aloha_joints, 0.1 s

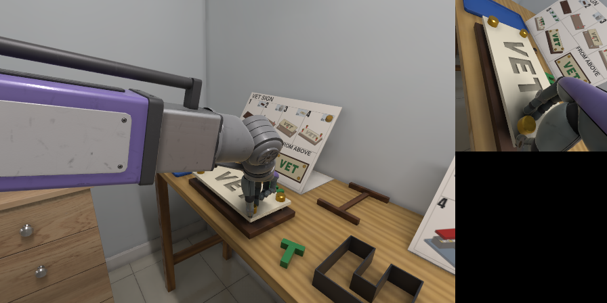R joints 5 78 62 30 -54 -56, 656 32 67, 0 -2 -100, 78 62 -1, 31, tips 15 25 122, 24 71 123, 6 70 123, -9 31 78, -18 32 70. Torso joints 701. Base. Camera 306 -305 391, 59 73 -36, 78 -62 2
[0.088, 1.365, 0.062, 0.522, -0.938, -0.983, 0.33, 0.015, 0.025, 0.122, 0.024, 0.071, 0.123, 0.006, 0.070, 0.123, -0.009, 0.031, 0.078, -0.018, 0.032, 0.070, 0.701, 0.000, 0.000, 0.000]

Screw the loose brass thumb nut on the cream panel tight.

[0.133, 1.385, 0.119, 0.656, -1.294, -1.519, 0.33, 0.015, 0.025, 0.122, 0.024, 0.071, 0.123, 0.006, 0.070, 0.123, -0.008, 0.031, 0.077, -0.018, 0.032, 0.070, 0.701, 0.000, 0.000, 0.000]
